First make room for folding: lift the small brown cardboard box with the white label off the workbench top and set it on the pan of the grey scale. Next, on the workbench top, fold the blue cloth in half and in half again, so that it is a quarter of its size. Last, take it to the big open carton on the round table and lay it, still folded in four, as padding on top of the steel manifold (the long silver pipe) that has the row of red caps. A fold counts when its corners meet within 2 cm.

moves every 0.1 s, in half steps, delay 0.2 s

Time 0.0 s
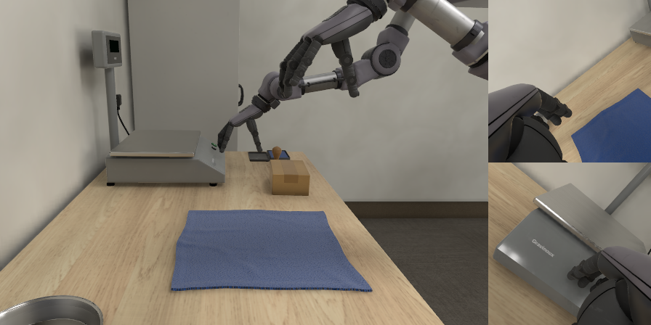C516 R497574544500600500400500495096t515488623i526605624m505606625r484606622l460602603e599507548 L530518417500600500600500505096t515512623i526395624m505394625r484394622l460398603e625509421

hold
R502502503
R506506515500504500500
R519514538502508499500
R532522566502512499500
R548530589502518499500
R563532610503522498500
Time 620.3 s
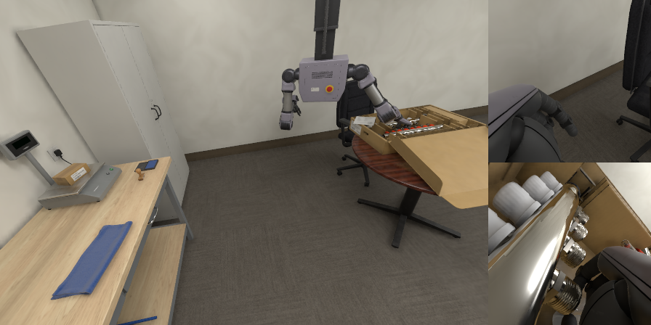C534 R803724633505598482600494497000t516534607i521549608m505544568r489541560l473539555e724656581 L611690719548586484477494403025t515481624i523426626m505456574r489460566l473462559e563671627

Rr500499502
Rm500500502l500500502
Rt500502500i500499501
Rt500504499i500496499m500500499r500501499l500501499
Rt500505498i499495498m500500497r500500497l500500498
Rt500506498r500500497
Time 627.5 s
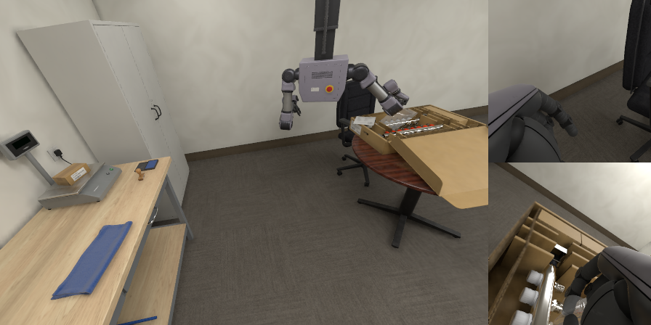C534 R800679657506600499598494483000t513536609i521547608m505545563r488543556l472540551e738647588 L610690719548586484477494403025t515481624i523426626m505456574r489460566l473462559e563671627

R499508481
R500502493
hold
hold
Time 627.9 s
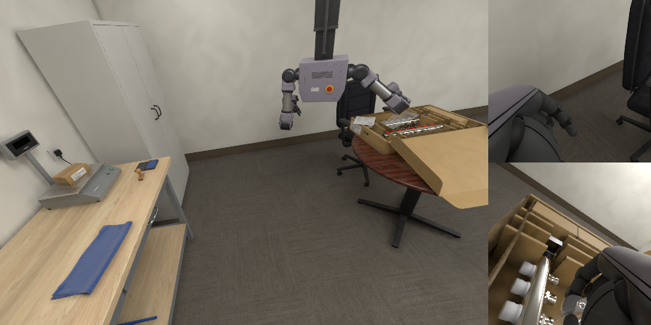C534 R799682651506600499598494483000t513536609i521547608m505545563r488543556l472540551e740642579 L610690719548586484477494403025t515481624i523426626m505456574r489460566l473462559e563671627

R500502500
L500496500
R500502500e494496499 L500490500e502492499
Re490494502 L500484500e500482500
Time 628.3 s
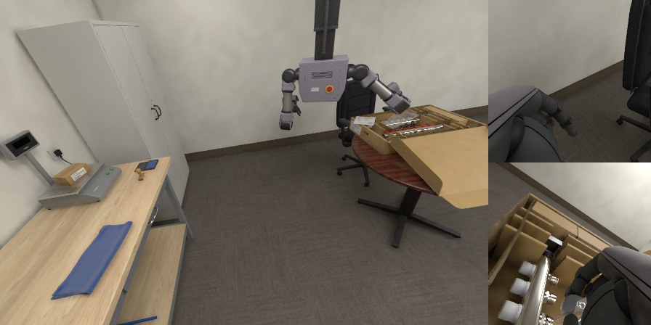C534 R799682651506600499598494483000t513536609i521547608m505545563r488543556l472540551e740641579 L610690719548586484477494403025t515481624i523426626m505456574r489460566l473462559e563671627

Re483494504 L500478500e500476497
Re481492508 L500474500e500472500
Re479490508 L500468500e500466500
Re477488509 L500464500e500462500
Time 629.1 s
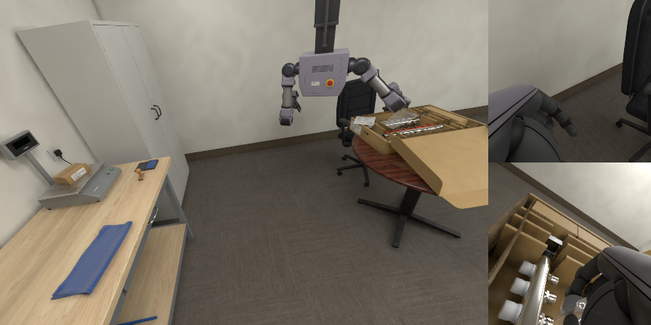C534 R799682651506600499598494483000t513536609i521547608m505545563r488543556l472540551e734638582 L610680719548586484477494403025t515481624i523426626m505456574r489460566l473462559e563660627

Re476478512 L500456500e498456501
Re479476512 L500458500e500456500
Re479474512 L500460500e499456498
Re481476511 L500466500e499460498
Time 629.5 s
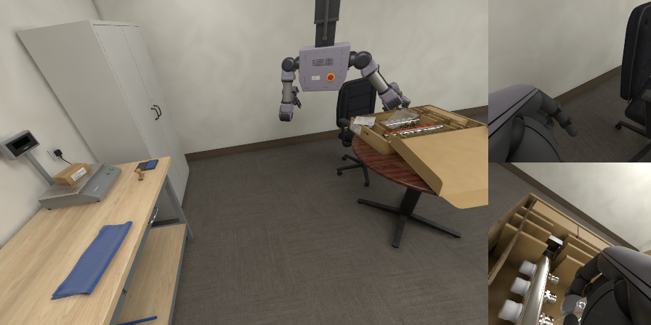C534 R799682651506600499598494483000t513536609i521547608m505545563r488543556l472540551e729634585 L610671719548586484477494403025t515481624i523426626m505456574r489460566l473462559e563651627

Re484480509 L500472500e500468500
Re490484507 L500476500e500476500
R500498500e492488503 L500478500e500482500
Re494490502 L500486500e498488501
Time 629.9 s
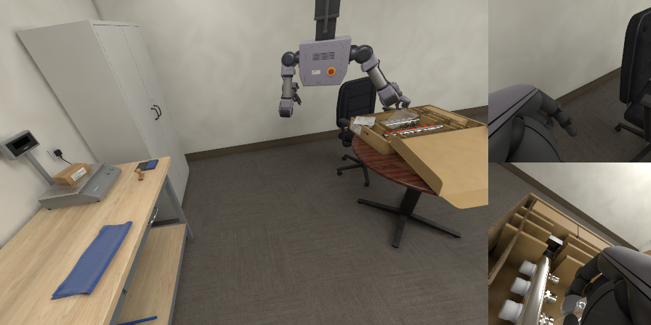C534 R799682651506600499598494483000t513536609i521547608m505545563r488543556l472540551e726629587 L610663719548586484477494403025t515481624i523426626m505456574r489460566l473462559e563643627

hold
L500498500
hold
hold
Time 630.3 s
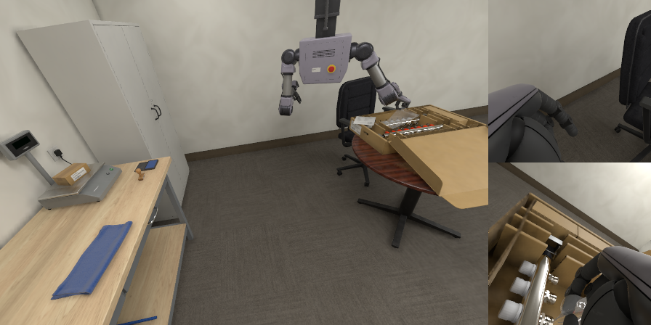C534 R799682651506600499598494483000t513536609i521547608m505545563r488543556l472540551e724627588 L610660719548586484477494403025t515481624i523426626m505456574r489460566l473462559e563640627

hold
R500502483497498500500
R499506467494496502500
R499508454491496501500
R499506457491496501500
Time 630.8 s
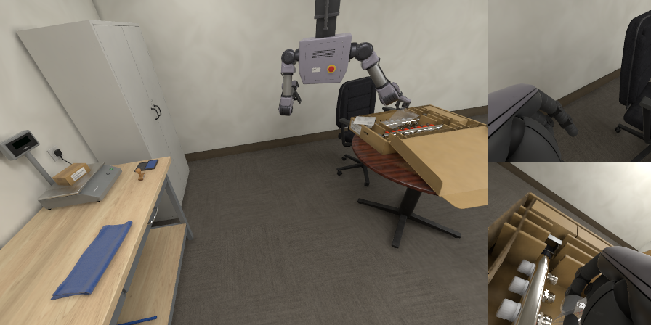C534 R799682649506600498598494484000t513536609i521547608m505545563r488543556l472540551e725627587 L610660719548586484477494403025t515481624i523426626m505456574r489460566l473462559e563641627

R499508457493496500500
R499508457493496500500
R500508456491498501500
R500508458491498501500
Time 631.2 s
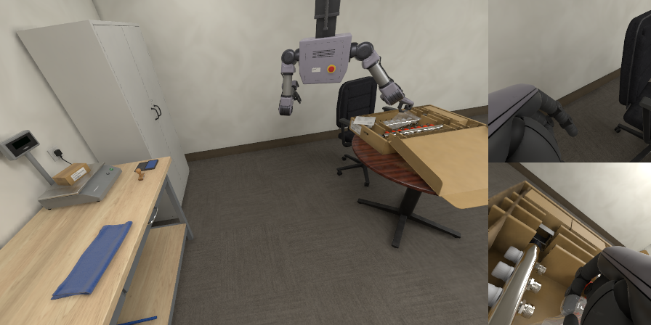C534 R799684640506600493599494487000t513536609i521547608m505545563r488543556l472540551e726624580 L610660719548586484477494403025t515481624i523426626m505456574r489460566l473462559e563641627

R500508458491496501500
R499508457491496501500
R500506456491496501500
R498508460494496502500
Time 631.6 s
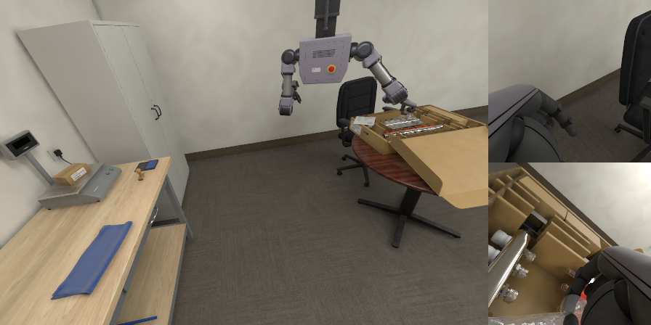C534 R799686631505599486599494490000t513536609i521547608m505545563r488543556l472540551e727621573 L610660719548586484477494403025t515481624i523426626m505456574r489460566l473462559e563641627

R500504473496498501500
R500502490
hold
hold
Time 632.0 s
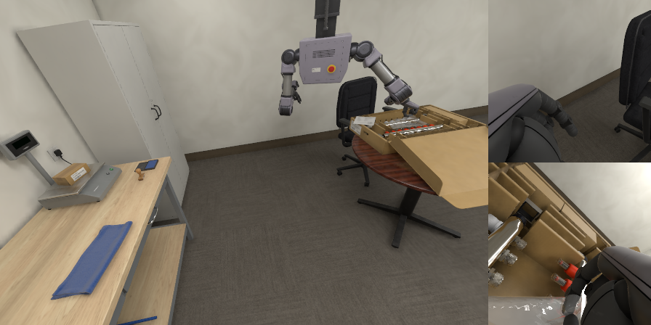C534 R799687624504598483599494492000t513536609i521547608m505545563r488543556l472540551e728617568 L610660719548586484477494403025t515481624i523426626m505456574r489460566l473462559e563641627

hold
R501498494
R501498492
R504496488
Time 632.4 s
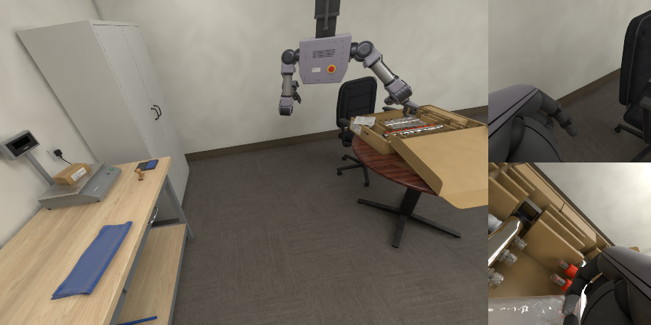C534 R799687624504598482599494491000t513536609i521547608m505545563r488543556l472540551e728617568 L610660719548586484477494403025t515481624i523426626m505456574r489460566l473462559e563641627

R504496488
R502496489
R502498489
R502498489
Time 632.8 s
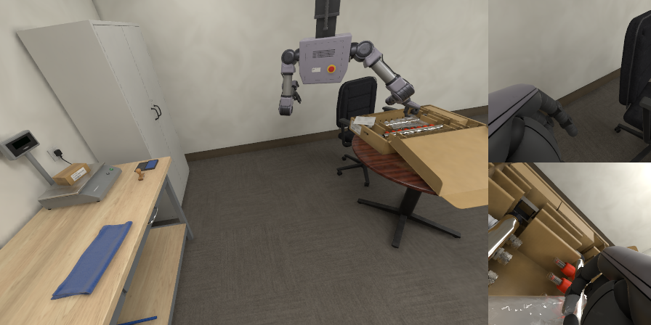C534 R799686622504598482599494491000t513536609i521547608m505545563r488543556l472540551e730615566 L610660719548586484477494403025t515481624i523426626m505456574r489460566l473462559e563641627

R503496490
R503496490
R504496488
R504496488
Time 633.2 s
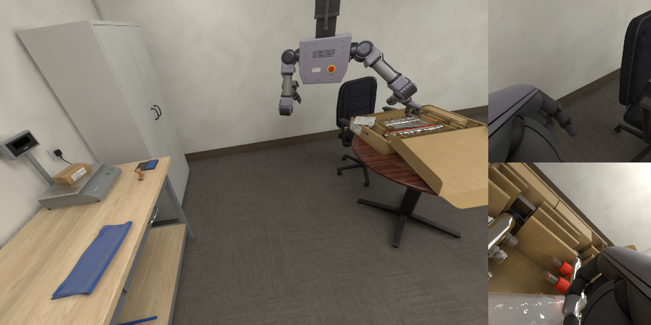C534 R800686620505598482599494491000t513536609i521547608m505545563r488543556l472540551e731612564 L610660719548586484477494403025t515481624i523426626m505456574r489460566l473462559e563641627

R504496488
R504498488
R504498488
R502496489
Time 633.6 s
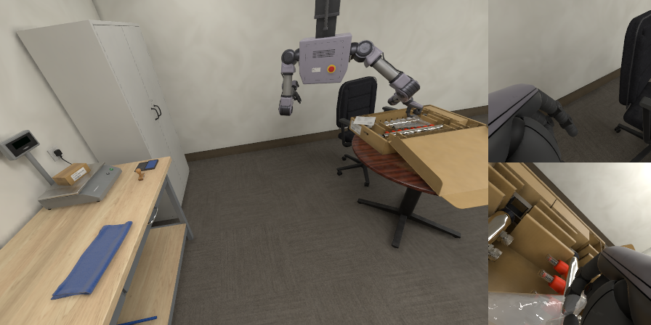C534 R800685617504598482599494491000t513536609i521547608m505545563r488543556l472540551e733609562 L610660719548586484477494403025t515481624i523426626m505456574r489460566l473462559e563641627

R502496489
R504496488
R504498488
R502496489
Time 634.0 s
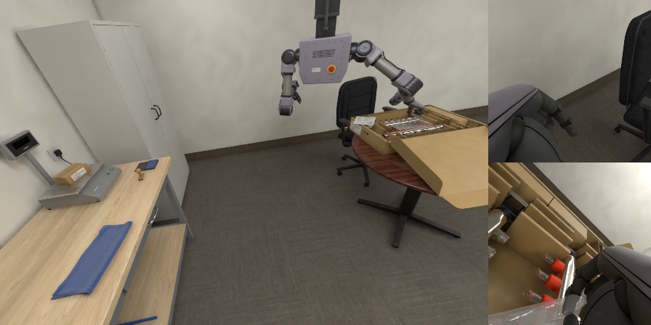C534 R801684615505598482599494492000t513536609i521547608m505545563r488543556l472540551e734606560 L610660719548586484477494403025t515481624i523426626m505456574r489460566l473462559e563641627

R502496489
R504496488
R504498488
R503496490
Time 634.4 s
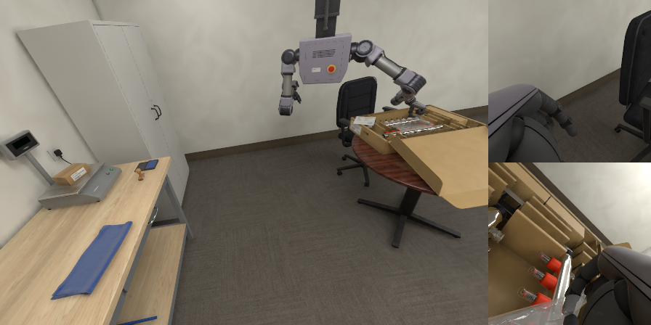C534 R801684612504598482599494491000t513536609i521547608m505545563r488543556l472540551e736602558 L610660719548586484477494403025t515481624i523426626m505456574r489460566l473462559e563641627

R503496490
R502496489
R504498488
R504498488
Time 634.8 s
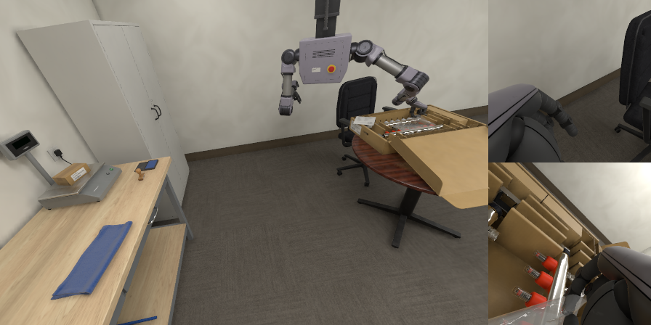C534 R802683610504598482599494491000t513536609i521547608m505545563r488543556l472540551e738599557 L610660719548586484477494403025t515481624i523426626m505456574r489460566l473462559e563641627

R504496488
R502496489
R501498492
hold
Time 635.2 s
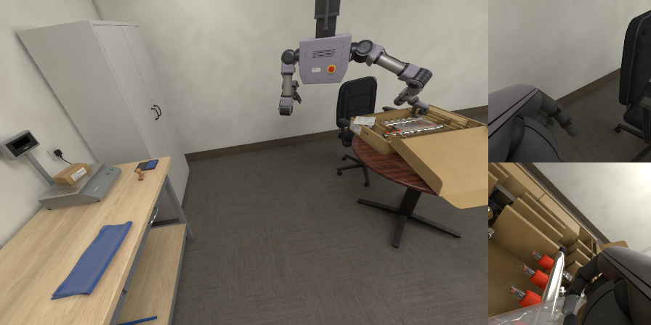C534 R803682608505598482599494491000t513536609i521547608m505545563r488543556l472540551e740594556 L610660719548586484477494403025t515481624i523426626m505456574r489460566l473462559e563641627

hold
hold
R502486513497502500500
R502474528496502501500
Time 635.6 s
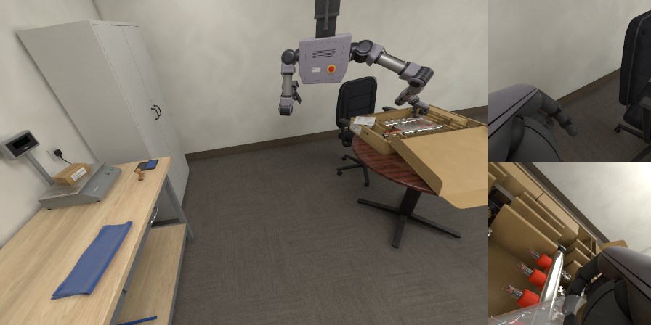C534 R803682607504598482599494491000t513536609i521547608m505545563r488543556l472540551e741593556 L610660719548586484477494403025t515481624i523426626m505456574r489460566l473462559e563641627

R503466539493504500500
R505466538493504500500
R502468538494504502500
R503468535496502501500
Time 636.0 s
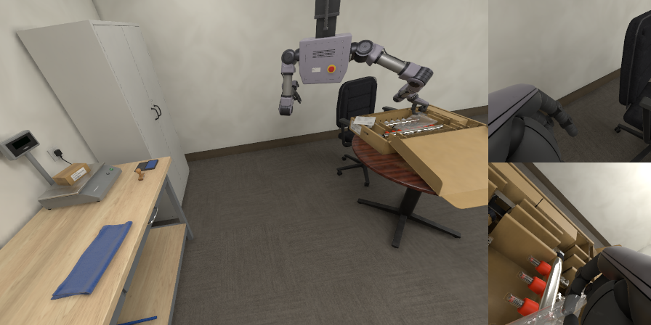C534 R803677612504598479599494490000t513536609i521547608m505545563r488543556l472540551e742593558 L611660719548586484477494403025t515481624i523426626m505456574r489460566l473462559e563641627

R501468536496502501500
R501468536
R499468537497502500500
R500468534
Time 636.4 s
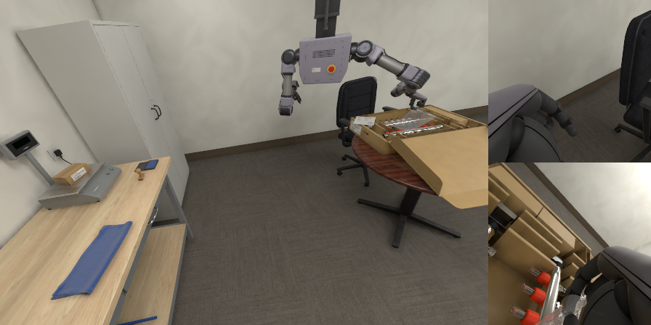C534 R804670619503597476599494488000t513536609i521547608m505545563r488543556l472540551e743597563 L610660719548586484477494403025t515481624i523426626m505456574r489460566l473462559e563641627

R498468536
R497468534
R495468535
R494468536
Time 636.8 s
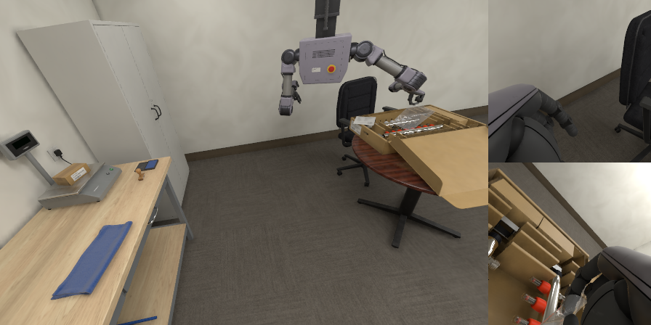C534 R804664627503597475599494488000t513536609i521547608m505545563r488543556l472540551e743601567 L610660719548586484477494403025t515481624i523426626m505456574r489460566l473462559e563641627

R494468536
R491466536
R490468534503500500500
R490468534
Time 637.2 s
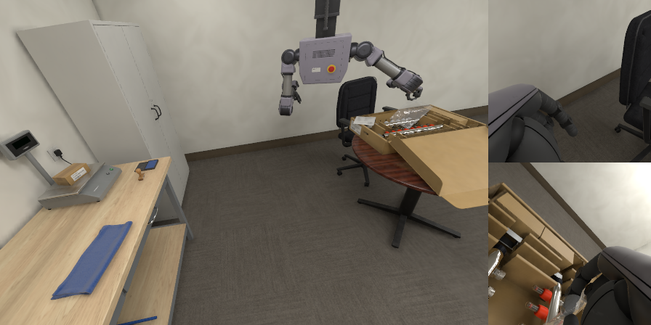C534 R802657634503597475599494488000t513536609i521547608m505545563r488543556l472540551e742605573 L610660719548586484477494403025t515481624i523426626m505456574r489460566l473462559e563641627

R489470532502500499500
R485470535502500499500
R487470534503500500500
R489470532503500500500
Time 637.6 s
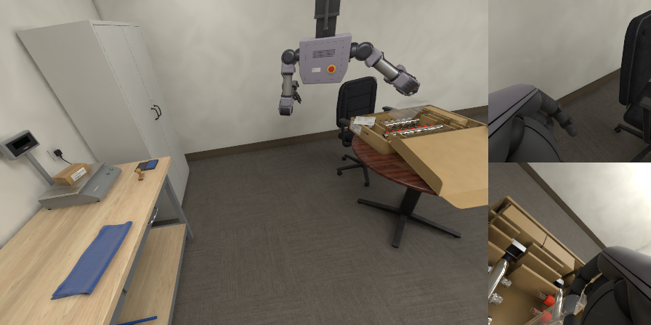C534 R800650641503597477599493488000t513536609i521547608m505545563r488543556l472540551e742609578 L610660719548586484477494403025t515481624i523426626m505456574r489460566l473462559e563641627

R492482520
R496494508
hold
hold
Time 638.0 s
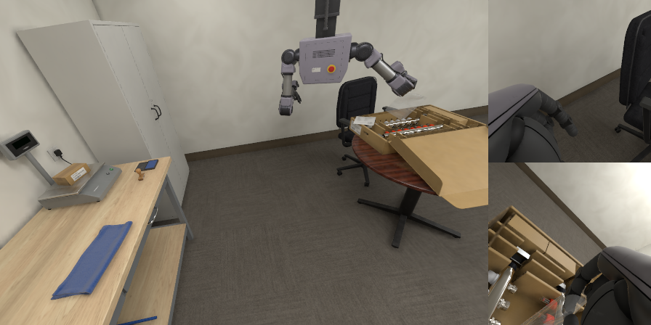C534 R798646646503598478599494487000t513536609i521547608m505545563r488543556l472540551e740613585 L610660719548586484477494403025t515481624i523426626m505456574r489460566l473462559e563641627

hold
hold
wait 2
R487502506504504499500
R476506515506510498500
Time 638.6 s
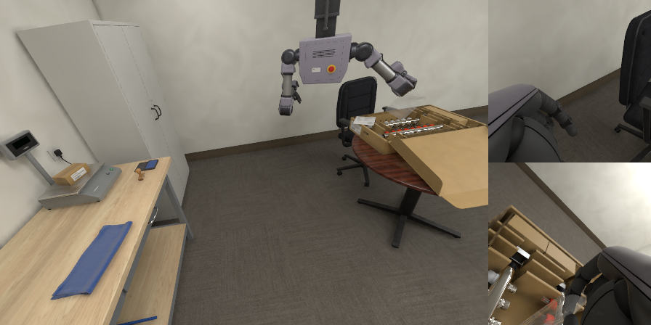C534 R798646646503598478599494487000t513536609i521547608m505545563r488543556l472540551e740613585 L610660719548586484477494403025t515481624i523426626m505456574r489460566l473462559e563641627

R469508519508514497500
R469508519506514498500
R470508516507514500500
R471508518509514499500
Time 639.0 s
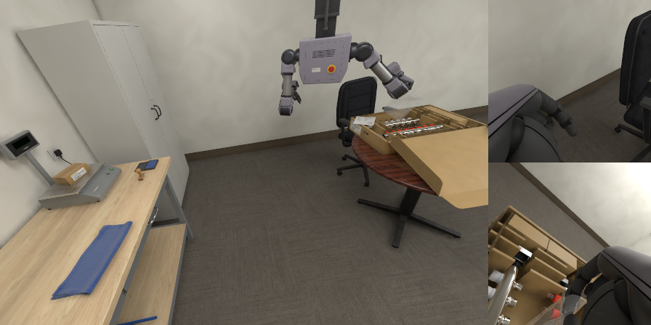C534 R793647649503598482598493480000t513536609i521547608m505545563r488543556l472540551e737618588 L610660719548586484477494403025t515481624i523426626m505456574r489460566l473462559e563641627

R471508518508514497500
R473506517506512498500
R481504511504508499500
R493502505
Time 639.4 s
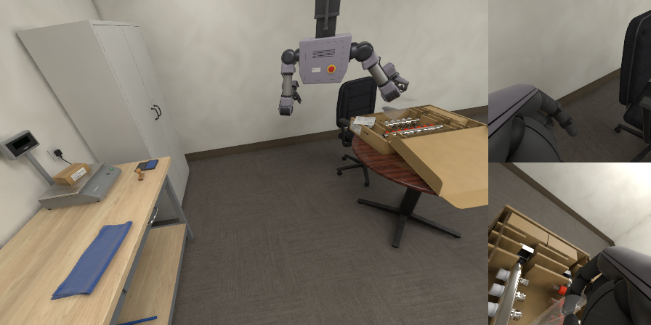C534 R787648653503599487595493470000t513536609i521547608m505545563r488543556l472540551e731624594 L610660719548586484477494403025t515481624i523426626m505456574r489460566l473462559e563641627

hold
hold
R500510500
R502520499498502501500
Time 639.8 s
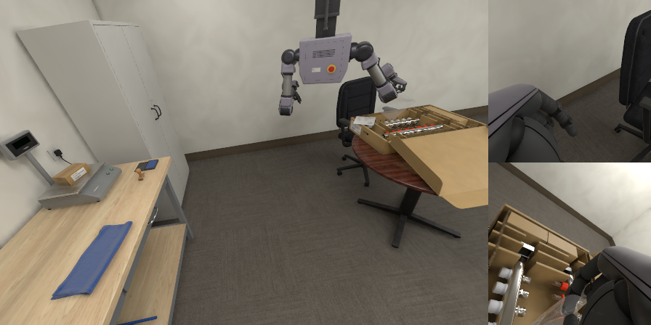C534 R786649654503599489595494468000t513536609i521547608m505545563r488543556l472540551e728626596 L610660719548586484477494403025t515481624i523426626m505456574r489460566l473462559e563641627

R505526504
R511522509
R515516514
R518512515
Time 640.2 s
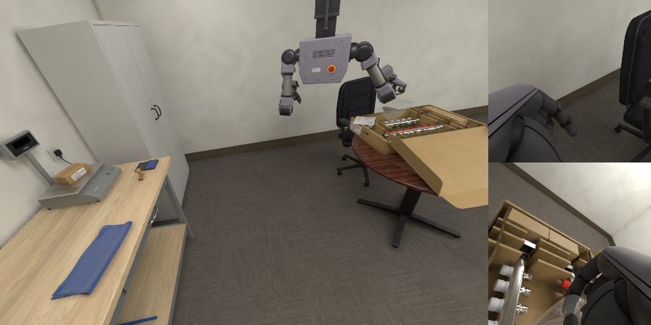C534 R787653655502599488594494467000t513536609i521547608m505545563r488543556l472540551e727627597 L610660719548586484477494403025t515481624i523426626m505456574r489460566l473462559e563641627

R516512516
R516514516
R516516513
R515516511502498499500
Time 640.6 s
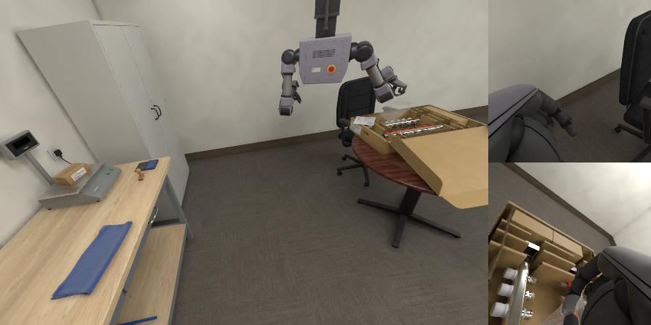C534 R790655658502599488594494467000t513536609i521547608m505545563r488543556l472540551e726628601 L610660719548586484477494403025t515481624i523426626m505456574r489460566l473462559e563641627

R516520508503498498500
R512522506
R512522506504500499500
R512522506504498499500
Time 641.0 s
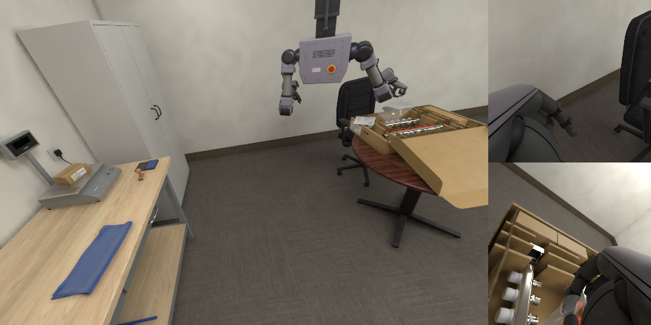C534 R793659660503599489595494468000t513536609i521547608m505545563r488543556l472540551e726628604 L610660719548586484477494403025t515481624i523426626m505456574r489460566l473462559e563641627

R513522505
R513522505503498498500
R512524506
R511522505
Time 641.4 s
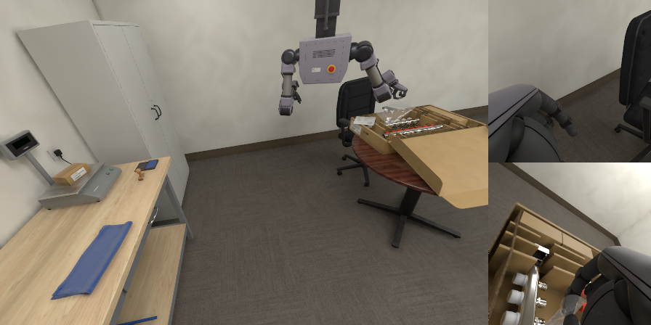C534 R796664661503600491595494469000t513536609i521547608m505545563r488543556l472540551e725628605 L610660719548586484477494403025t515481624i523426626m505456574r489460566l473462559e563641627

R507514503503500500500
hold
hold
hold
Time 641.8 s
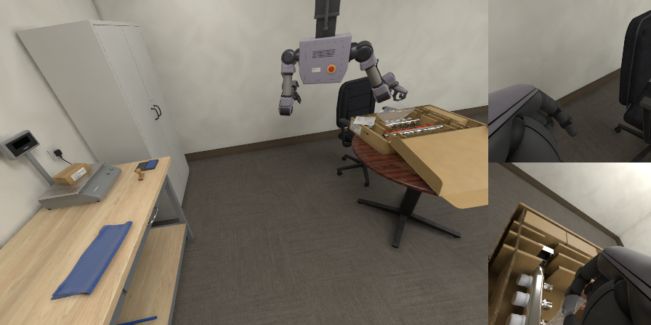C534 R798667662503600493595495469000t513536609i521547608m505545563r488543556l472540551e725629606 L610660719548586484477494403025t515481624i523426626m505456574r489460566l473462559e563641627

R502510499502498499500
R504522495
R504528492503498498500
R505528494503498498500
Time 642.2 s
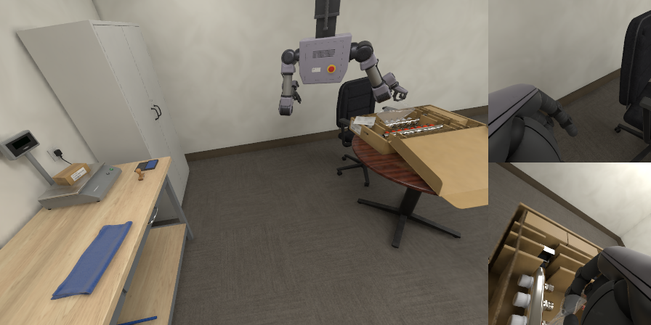C534 R798669662504600494595494470000t513536609i521547608m505545563r488543556l472540551e725629606 L610660719548586484477494403025t515481624i523426626m505456574r489460566l473462559e563641627

R505528494503498498500
R504528495503498498500
R504526495503498498500
R507528495502498499500
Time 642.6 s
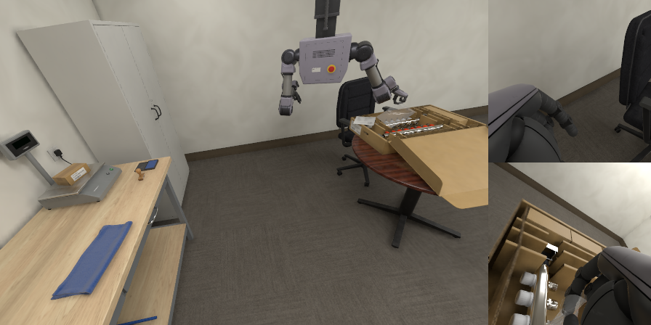C534 R799674661505600496595494471000t513536609i521547608m505545563r488543556l472540551e724629604 L610660719548586484477494403025t515481624i523426626m505456574r489460566l473462559e563641627

R507526495502496499500
R506526498
R505528497504498499500
R506528498504498499500
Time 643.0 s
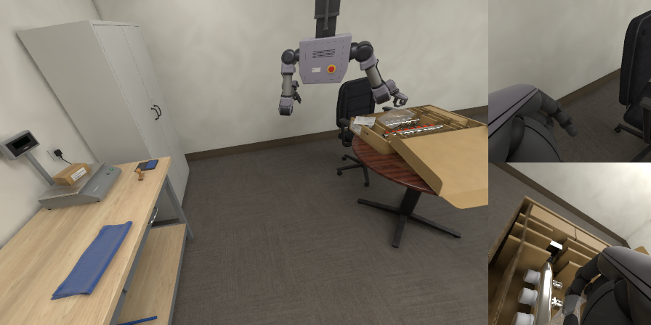C534 R800680660506600497596493473000t513536609i521547608m505545563r488543556l472540551e723630603 L610660719548586484477494403025t515481624i523426626m505456574r489460566l473462559e563641627

R505528497
R506526498502498499500
R503518500
R502506499502498499500
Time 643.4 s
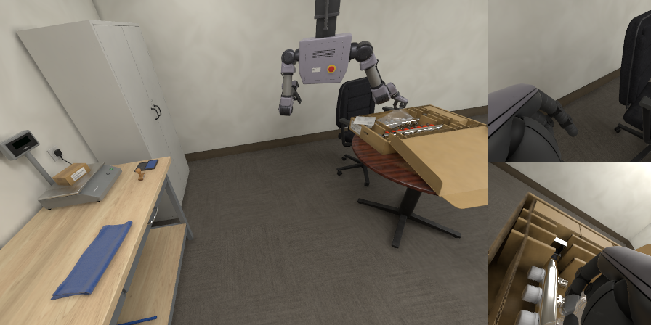C534 R802686659507600499596493473000t513536609i521547608m505545563r488543556l472540551e722631603 L610660719548586484477494403025t515481624i523426626m505456574r489460566l473462559e563641627

hold
hold
hold
R501510504501498502500
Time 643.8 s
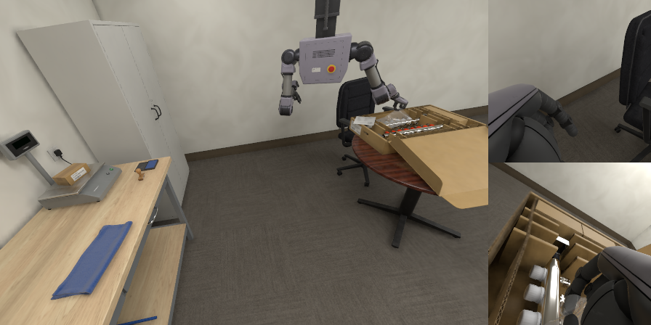C534 R802687659507600500596493474000t513536609i521547608m505545563r488543556l472540551e722631603 L610660719548586484477494403025t515481624i523426626m505456574r489460566l473462559e563641627

R502520506503496500500
R503524508
R505524507502496499500
R505524507503496500500
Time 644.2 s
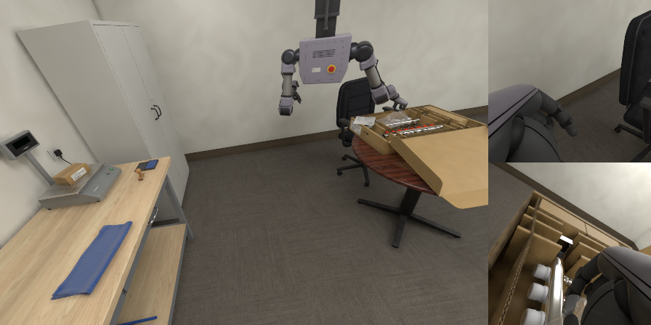C534 R802690660507600501597494476000t513536609i521547608m505545563r488543556l472540551e721631603 L610660719548586484477494403025t515481624i523426626m505456574r489460566l473462559e563641627

R505524507503496500500
R503524508504496499500
R504524509504496499500
R504524509504496499500
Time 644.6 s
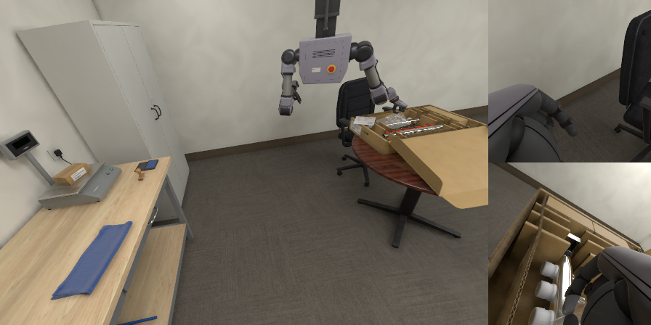C534 R803695662507600503597494478000t513536609i521547608m505545563r488543556l472540551e721631606 L610660719548586484477494403025t515481624i523426626m505456574r489460566l473462559e563641627

R504522509502496499500
R506522508502494499500
R507522510503494498500
R507522510504496499500
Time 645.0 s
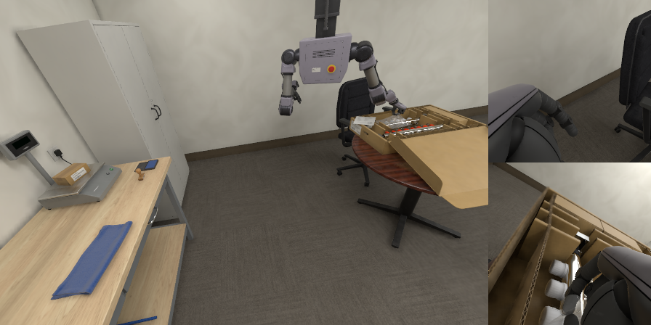C534 R804699663507600505598494481000t513536609i521547608m505545563r488543556l472540551e720631609 L610660719548586484477494403025t515481624i523426626m505456574r489460566l473462559e563641627

R504522509503496500500
R502514506
hold
hold
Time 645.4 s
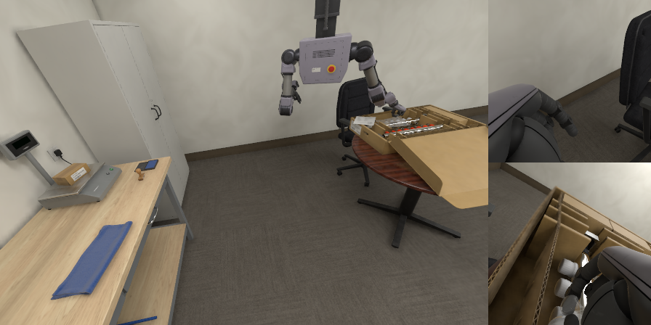C534 R805704665507600507599495485000t513536609i521547608m505545563r488543556l472540551e720631613 L610660719548586484477494403025t515481624i523426626m505456574r489460566l473462559e563641627

hold
Rt504506497i500497497m500500501r500500501l500500501
Rt503499498i501507500m500499505r500499504l500498504
Rt503491500i502518501m500499509r500500507l501498506
Rt502488500i502520502m500501508r500498508l500500506
Rt500489501i501515501m500500506r500498506l500499505
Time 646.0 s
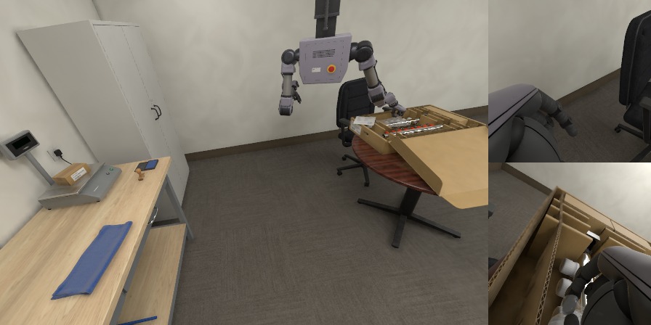C534 R805704666507600507599494485000t513536608i521548608m505544564r488542557l472540552e720631613 L610660719548586484477494403025t515481624i523426626m505456574r489460566l473462559e563641627

Rt500495500m500500504
Ri500502500
Rr500500501
hold
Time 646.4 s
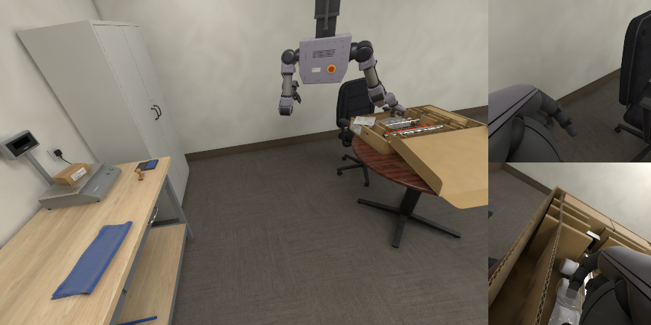C534 R805704666507599507599494485017t515525608i523568609m505544573r489540565l473538559e720631613 L610660719548586484477494403025t515481624i523426626m505456574r489460566l473462559e563641627

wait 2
R504498499
R509496499
R514494500
R519492499
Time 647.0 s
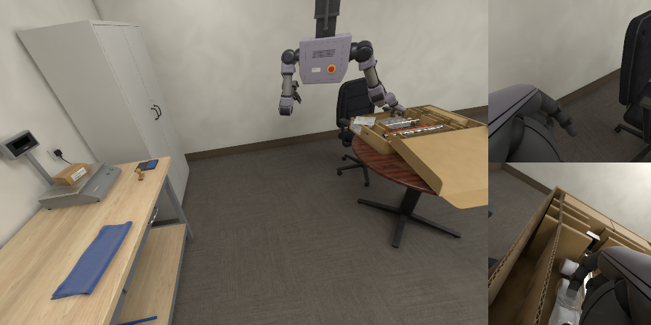C534 R806704665507599507599494485017t515524608i523569609m505544575r489540566l473538559e720631613 L610660719548586484477494403025t515481624i523426626m505456574r489460566l473462559e563641627

R522486497
R524476495
R523468494
R517460490
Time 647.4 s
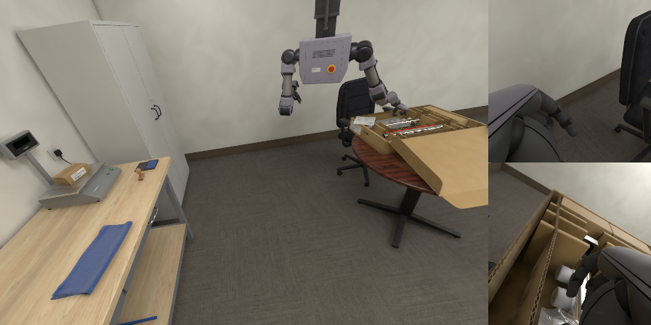C534 R810702665507599507599494485017t515524608i523569609m505544575r489540566l473538559e722629614 L610660719548586484477494403025t515481624i523426626m505456574r489460566l473462559e563641627

R510454486
R504458485
R500480493500500500500
R499496498
